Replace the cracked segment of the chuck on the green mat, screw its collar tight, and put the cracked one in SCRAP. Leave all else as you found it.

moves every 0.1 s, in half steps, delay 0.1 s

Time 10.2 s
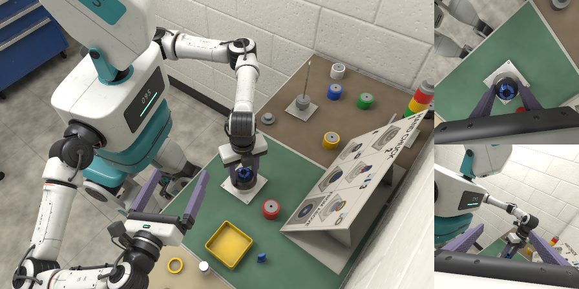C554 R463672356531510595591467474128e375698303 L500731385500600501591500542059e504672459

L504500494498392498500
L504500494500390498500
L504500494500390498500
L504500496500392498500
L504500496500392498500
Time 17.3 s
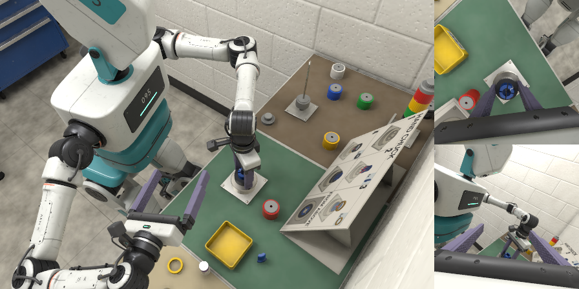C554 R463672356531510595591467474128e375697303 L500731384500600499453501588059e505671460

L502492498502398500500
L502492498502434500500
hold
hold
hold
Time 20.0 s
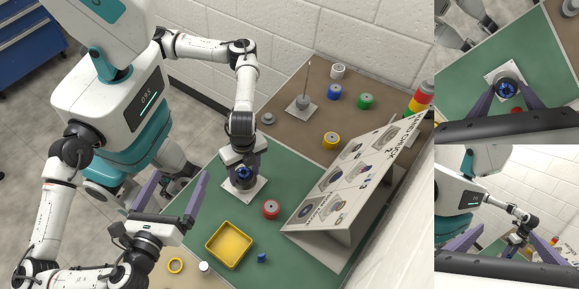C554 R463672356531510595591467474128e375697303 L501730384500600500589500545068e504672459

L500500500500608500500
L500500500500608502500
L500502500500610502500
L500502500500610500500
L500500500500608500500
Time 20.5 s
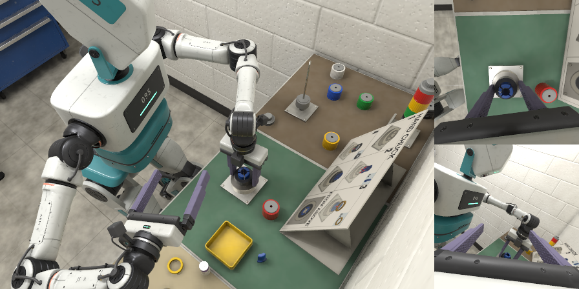C554 R463672356531510595591467474128e375697303 L501731384500600500584500446068e504672459

L500500500500608500500
L498500500500610500500
L500500500500610500500
L500500500500584500500
L500500500500540500500
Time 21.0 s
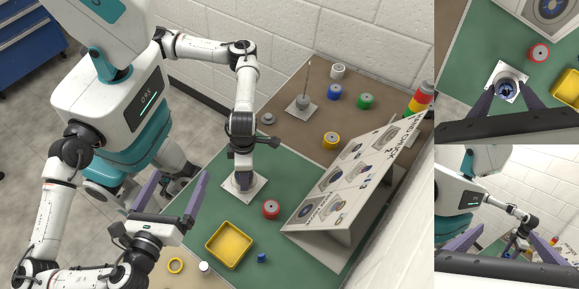C554 R463672356531510595591467474128e375697303 L501731384500600500489500401068e504673459

L500500500500510500500
hold
L500500500500500500460
L500500500500500500460
L500500500500500500460
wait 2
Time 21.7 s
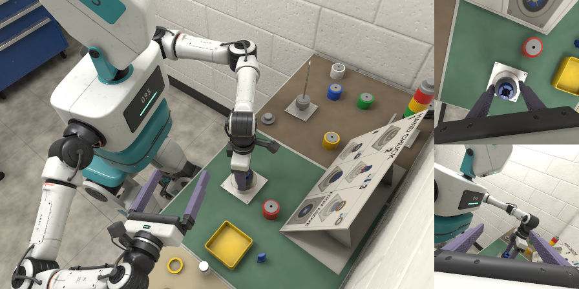C554 R463672356531510595591467474128e375697303 L501731384500600500479500402060e504673459

L500500496500500500490
L500500496500474500490
L500498496498430500490
L500498496500400500500
L500498496500392500500
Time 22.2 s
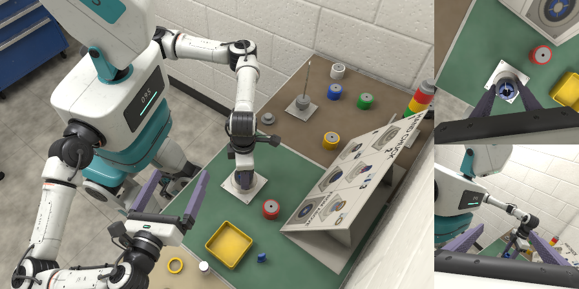C554 R463672356531510595591467474128e375697303 L501731385500600500512500401059e504673459

L500498496500390498500
L500498496500388498500
L500498496500388500500
L500496494498390500500
L500496494498390500500
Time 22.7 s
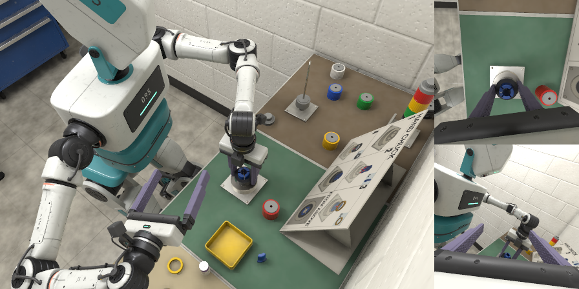C554 R463672356531510595591467474128e375697303 L500731385500600500592500460059e504672459

L502496494500390498500
L502496494500388498500
L502496494498388498500
L502496494498390498500
L502496494500390498500
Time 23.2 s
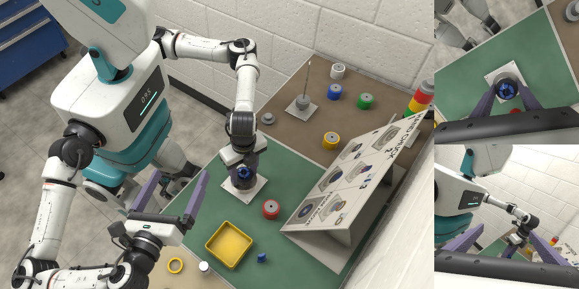C554 R463672356531510595591467474128e375697303 L500731385499600501582501558059e504671459

L502494494500388498500
L504494496500388496500
L504494496500390496500
L504494496502390498500
L504494496502388498500
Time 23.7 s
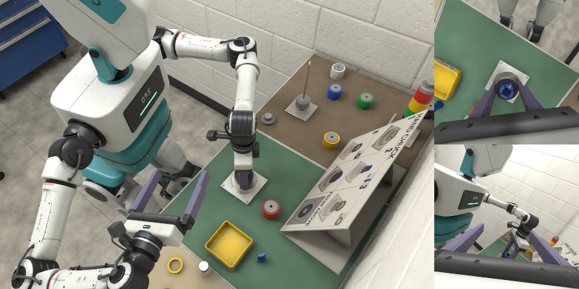C554 R463672356531510595591467474128e375697303 L500731384499600499493500600059e504671460

L504494496502388498500
L502494496502388500500
L502492498500390500500e498498494
L502492498500414500500
L502492498500458500500
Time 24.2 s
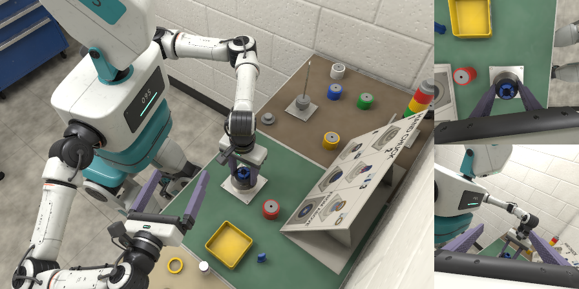C554 R463672356531510595591467474128e375698303 L500731384500600500412500547059e504670459

L502492498500488500500
hold
hold
L502492498500498500514
L502492498500498500509
L502492498500500500500
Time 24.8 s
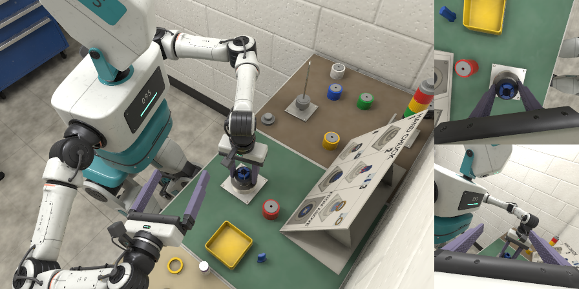C554 R463672356531510595591467474128e376698303 L500731384500600500407500537059e504670459

hold
hold
L500502500
hold
hold
L500500500500524500500
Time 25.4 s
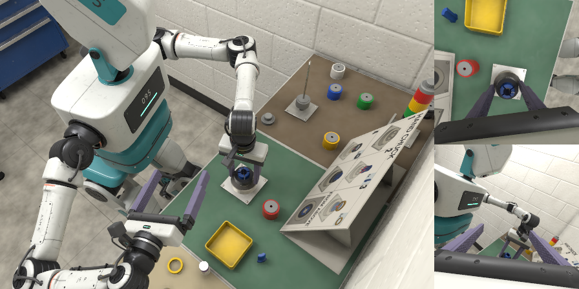C554 R463672356531510595591467474128e376698303 L501730384500600500407500537068e504669459

L500500500500568500500
L500500500500598500500
L500502500500608500500
L500502500500610500500
L500500500500610500500
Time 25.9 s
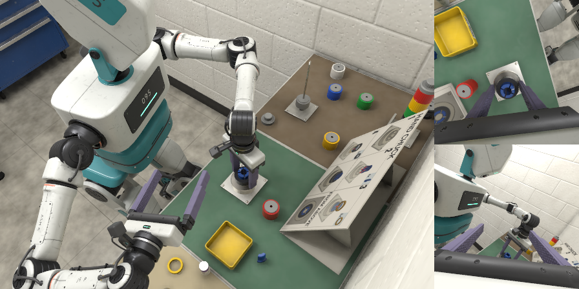C554 R463672356531510595591467474128e376698303 L501730384500600500448500585068e504670459

L500500500500610500500
L500500500500610500500
L500500500500608500500
L500500500500608500500
L500502500500610500500
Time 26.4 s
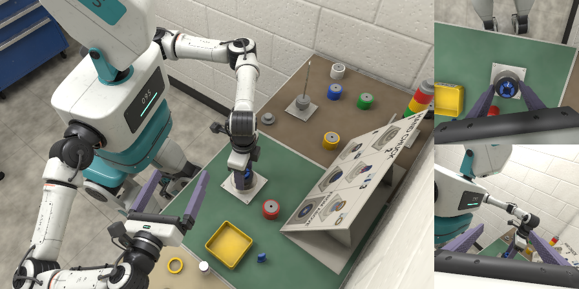C554 R463672356531510595591467474128e376698303 L501730384500600500546500589068e504671459

L500502500500610500500
L500500500500610500500
L500500500500608500500
L500500500500608500500
L500500500500610502500
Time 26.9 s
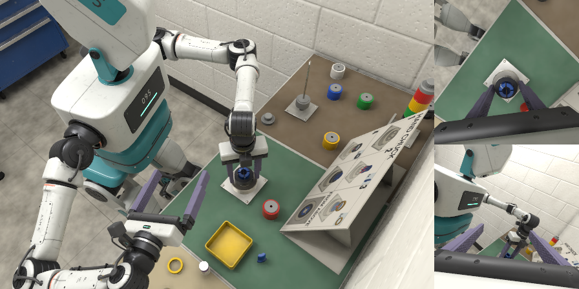C554 R463672356531510595591467474128e376698303 L501730384500600500600500505068e504672458

L500500500500610502500
L500502500500608500500
L500502500500608500500
L500500500500610500500
L500500500500610500500
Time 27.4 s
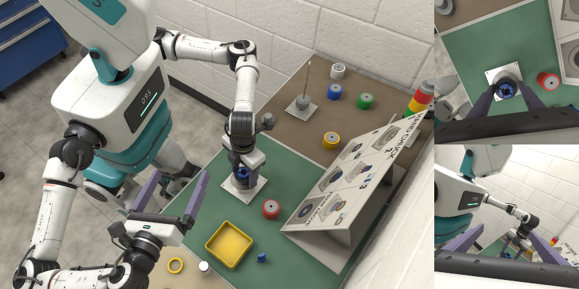C554 R463672356531510595591467474128e376698303 L501730384500600500556500417068e504673458

L500500500500610500500
L500502500500584500500
L500500500500540500500
L500500500
hold
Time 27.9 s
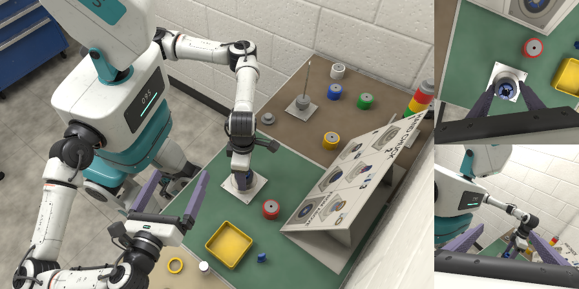C554 R463672356531510595591467474128e376698303 L501731384500600500480500402068e504673459

L500500500500500500460
L500500500500500500460
L500500500500500500460
hold
L500500496498500500490
L500500496498500500490
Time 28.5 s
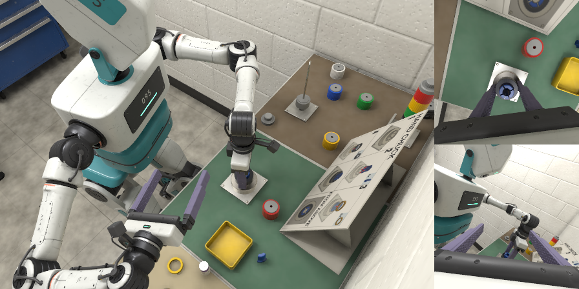C554 R463672356531510595591467474128e376698303 L501731384500600500479501402058e504673459

L500500496498474500490
L500500496498430500500
L500498496498400500500
L500498496498392500500
L500498496498390500500
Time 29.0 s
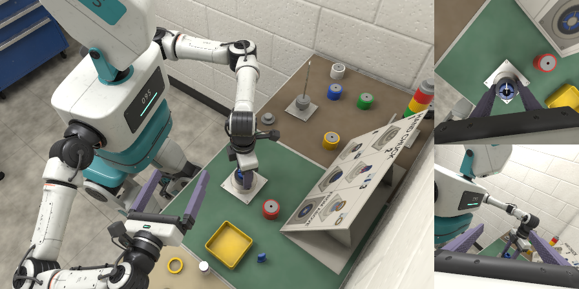C554 R463672356531510595591467474128e376698303 L501731385500600501532501405058e504673459

L500498496498388500500
L500498494500388498500
L500498494500390498500
L500496494498390498500
L500496494498390498500
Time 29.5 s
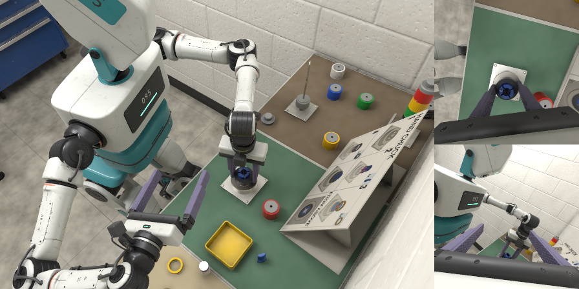C554 R463672356531510595591467474128e376698303 L500730385500600501598500479058e504672459

L502496494498388498500
L502496494498388498500
L502496494498390498500
L502496494500390498500
L504496494500388498500
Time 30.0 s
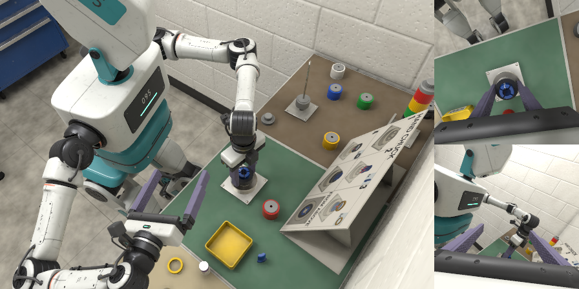C554 R463672356531510595591467474128e376698303 L500730385499600500568501573058e504672459

L504494494500388498500
L504494496500388496500
L504494496502388498500
L504494496502390498500
L504494496502390498500
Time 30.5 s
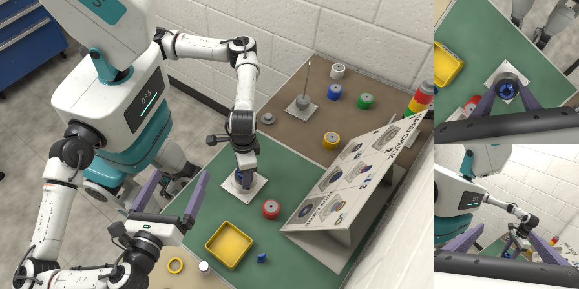C554 R463672356531510595591467474128e376698303 L500730384499600499472501596058e504670460

L504494498502388498500e498496494
L504492498502388500500
L502496498502414500500
L500500500500458500500
L500500500
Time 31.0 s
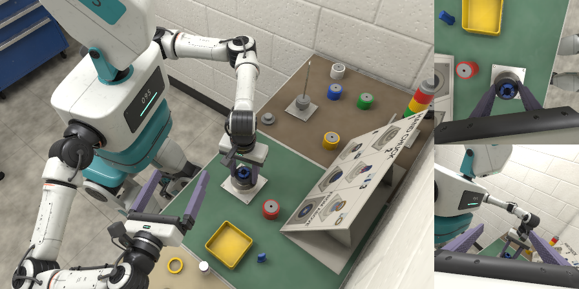C554 R463672356531510595591467474128e375698303 L501730384500600500409500541058e504669459

hold
hold
R502502502498500502460 L500496500
R515514513493506509460 L500486500
R532530526487512517460 L500472500
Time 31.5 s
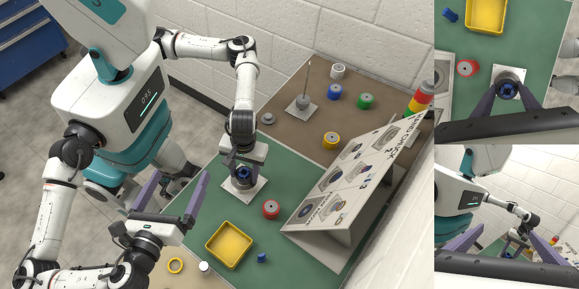C554 R464672356531511594591468473128e376698303 L501729384500600500407500536058e504669459

R545544537480516528460 L500458500
R555554542476520534463 L502448500
R560558546474524534500 L509444507498500498500
R560558546474528534500 L520448521496498494500
R559556544474530532500 L541464543489494489500
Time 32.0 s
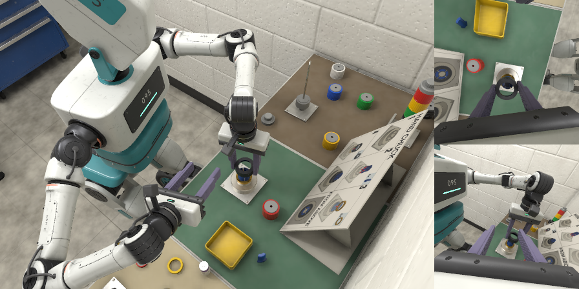C554 R477686367540539583592487462066e383695302 L502717385501600499407502536058e503663459

R557556544476532530500 L561480562481492485500
R559556544476534530500 L570486571479492484500
R557556542476534528500 L570486573479492484500
R557554540476536526500 L570486573479492484500
R555554540478536524500 L572486573479492484500
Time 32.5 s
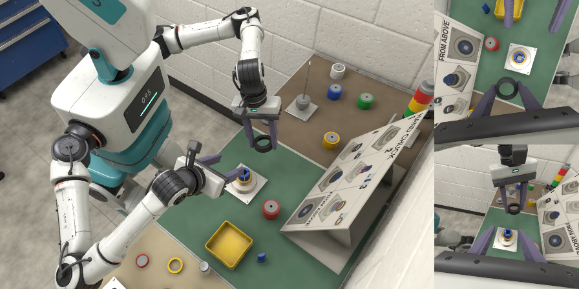C554 R493701379546568558578500438066e404692304 L519711402517597481406522527058e509662485

R545554533479532520500 L572484573479492484500
R534556524483526515500 L570484573479492484500
R521552514491516509500 L568484571477494484500
R509546507 L565486567479494484500
R502528502 L550488552483494487500
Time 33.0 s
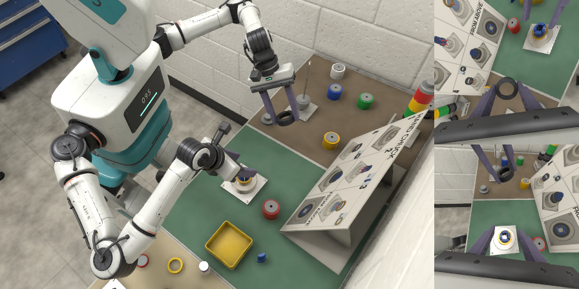C554 R502716386546581536562500421066e424689311 L538707422533587463410541514058e505669516

L531490534489496493500
L515494517496498496500
hold
hold
L500500498
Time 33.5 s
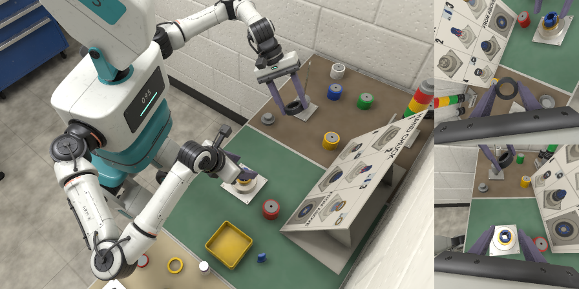C554 R503718386546581536562500421066e423691311 L544705429539582458412546509058e500672527

hold
L500500500
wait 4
R500520500
R498542500
R498548500
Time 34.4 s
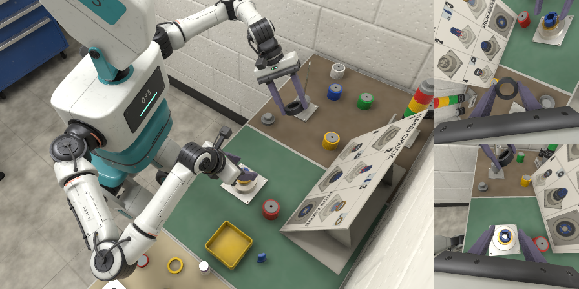C554 R502721386546581536562500421066e423692311 L544705429539582458412546509058e500672527

R500540502
R500524502
hold
hold
R500500500500500500496
hold
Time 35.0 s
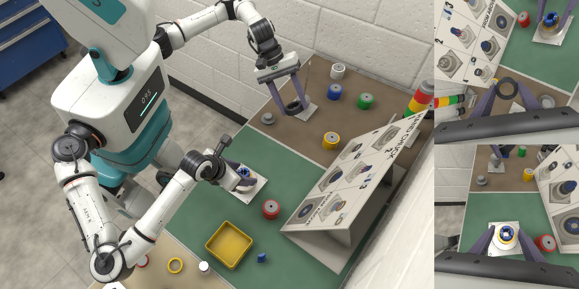C554 R502728386546581536562500422066e421696311 L544705429539582458412546509058e500672527

R500500500500500500496
R500500500500500500496
hold
R500500500500500500496
R500500500500500500496
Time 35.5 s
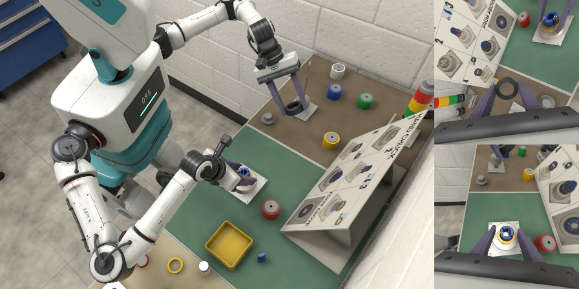C554 R502728386546581536562500422058e421696311 L544705429539582458412546509058e500672527

R500498500500500500496
R500498500500500500496
R500500500500500500496
R500500500500500500496
R500500500500500500496
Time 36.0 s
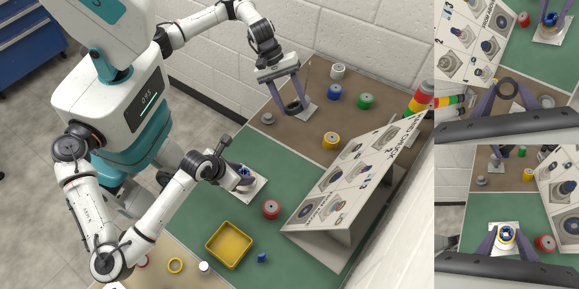C554 R502728386546581536562500422049e421696311 L544705429539582458412546509058e500672527

hold
R500500500500500500496
R500500500500500500505
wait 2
R500482500
R500462500
R500454500
R496458498
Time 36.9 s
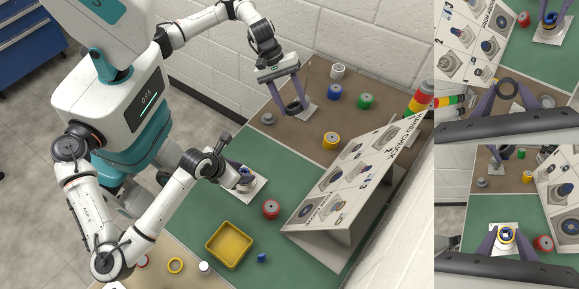C554 R502724386546581536562500422049e422694311 L544705429539582458412546509058e500672527

R481468485
R460480471
R438492452
R423502442500500500500
R421514440
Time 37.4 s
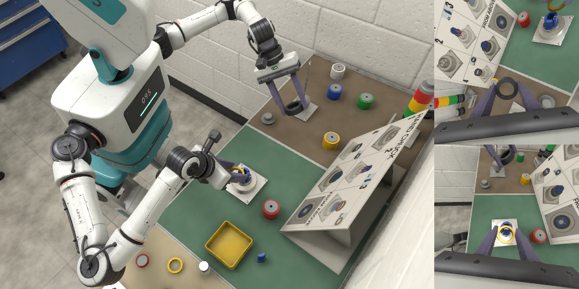C554 R494717380546581536562500421049e414691306 L544705429538582458412546509058e500672527

R428528445
R451550462
R474566480
R491572493
R498568498
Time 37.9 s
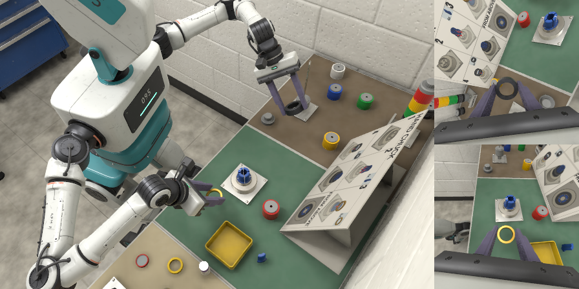C554 R479725368546581536562500421049e388691301 L544705429538582458412546509058e500672527

R500550500
R500532500
R500514500
hold
hold
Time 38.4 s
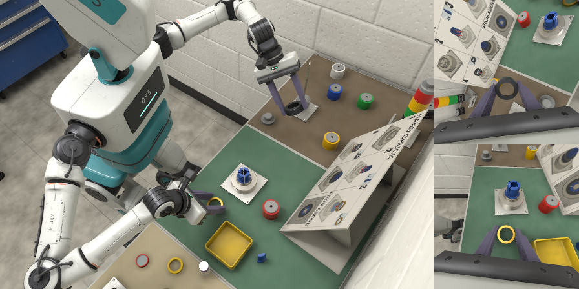C554 R479739368546581536562500422049e386694302 L544705429539582458412546509058e500672527

R500500500500500500515
hold
hold
hold
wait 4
R500474500e502484496
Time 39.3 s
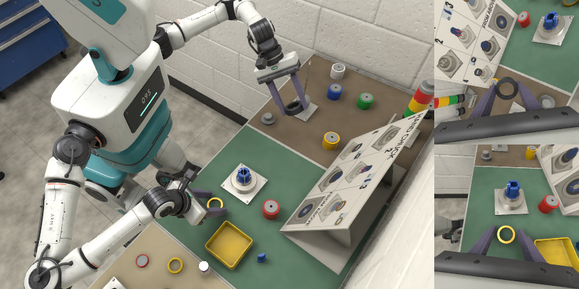C554 R479739368546581536562500421064e386694302 L544705429539582458412546509058e500672527

R500448500
R498436500
R500436500
R504434502
R509436509500498500460
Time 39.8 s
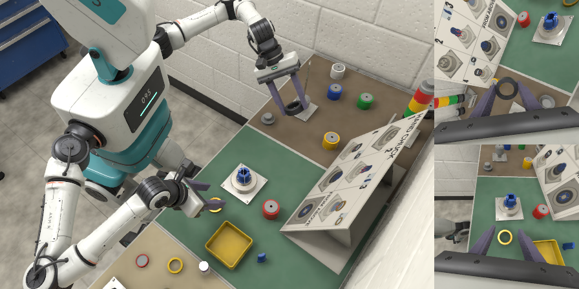C554 R479724367546581536562500421064e388690301 L544705429539582458412546509058e500672527

R526448528500492500460
R547462545502486498460
R563474559504482498460 L500500500498500500500
R567484567502480498475
R561496564502482498500
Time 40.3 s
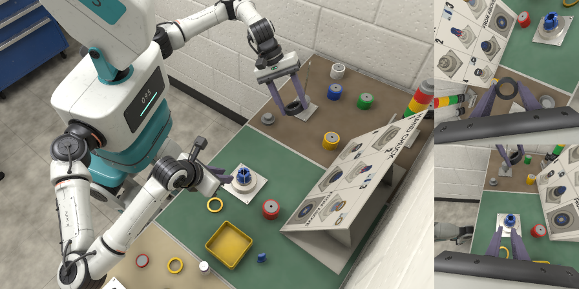C554 R490713378542580543570501429024e407690304 L544705429539582458412546509058e500672527

R552508550502486496500
R532522530502492496500
R513530513
R504522504
hold
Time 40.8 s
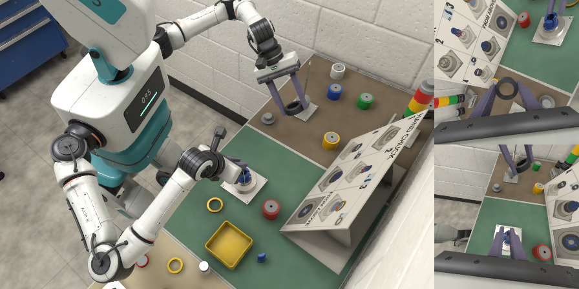C554 R499717388539579547577500436015e421693310 L544705429539582457412546509058e500672527

hold
hold
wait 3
R500508498
R500518498
R500522500
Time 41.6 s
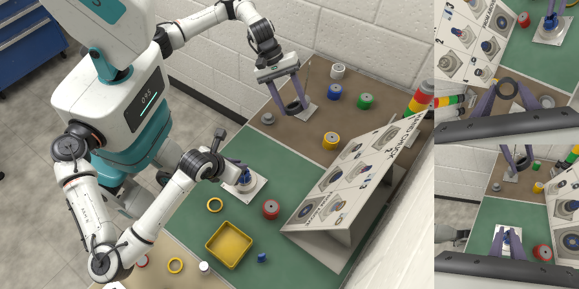C554 R499719388540579547576500436015e421694310 L544705429539582457412546509058e500672527

R500520500
R500512500
hold
hold
R500500500500498500497
hold
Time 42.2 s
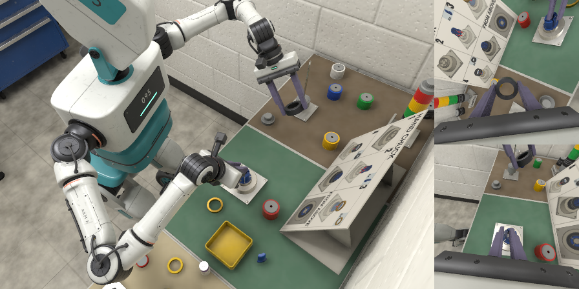C554 R499722388540579547576500436015e419696310 L544705429539582458412546509058e500672527

R500500500500500500500
R500500500500500500497
hold
R500500500500500500497
hold
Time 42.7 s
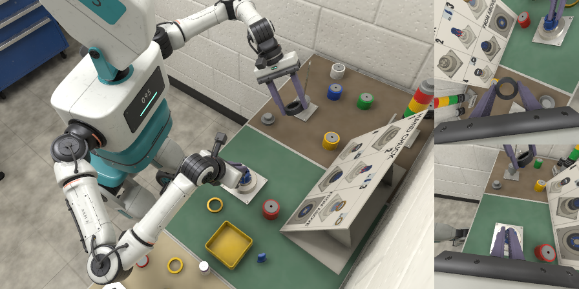C554 R499722388539579547577500436009e420696310 L544705429539582457412546509058e500672527

hold
hold
hold
R500486500
R500470500
R496456502
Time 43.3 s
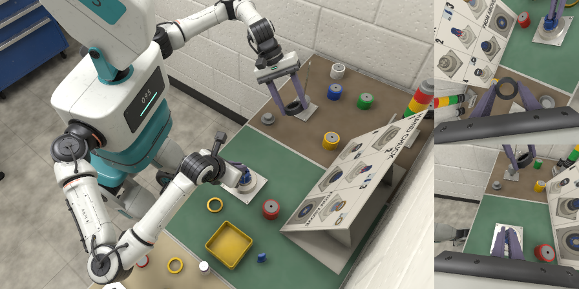C554 R499720388539579547577500436009e420695310 L544705429539582458412546509058e500672527

R492450501500502500500
R488456475500510502500
R486468443498516502500
R483484413498524502500
R482500397500528502500e422486470
